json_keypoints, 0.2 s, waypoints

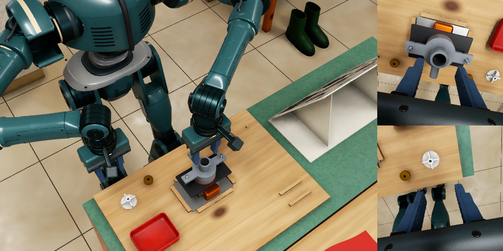R 412 -221 169, 0 0 -100, -1 -100 0, 44. L 514 -4 186, 0 0 -100, -1 -100 0, 48. Base. Camera 959 -367 1103, -48 34 -81, 57 82 0
{"right": {"points": [412.1, -220.7, 288.8, 412.0, -188.7, 168.9, 411.6, -252.4, 168.8]}, "left": {"points": [514.3, -4.3, 305.7, 513.9, -38.4, 185.7, 514.3, 29.5, 185.7]}, "base": [0.0, 0.0, 0.000]}

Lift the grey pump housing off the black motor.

{"right": {"points": [412.1, -220.2, 288.9, 412.1, -188.2, 169.0, 411.6, -252.0, 168.9]}, "left": {"points": [514.2, -3.3, 299.7, 514.1, -37.4, 179.8, 514.5, 30.4, 179.7]}, "base": [-0.1, -0.2, 0.000]}
